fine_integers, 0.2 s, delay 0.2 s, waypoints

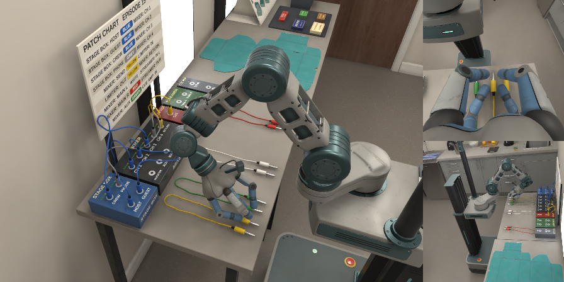R 337 215 905, -70 5 -71, 55 67 -50, 31, tips 0 -25 158, 25 0 158, 0 25 157, -25 0 157. Base. Camera 215 845 1758, 24 -69 -68, -94 -35 2
33710,21511,90513,-9953,-21724,3432,3084,0,-2468,15751,2491,0,15756,0,2516,15732,-2529,0,15716,0,0,0

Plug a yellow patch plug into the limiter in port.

33710,21511,89513,-9807,-21777,3491,3037,0,-2539,15704,2498,0,15752,0,2545,15743,-2510,0,15707,17,1,-1
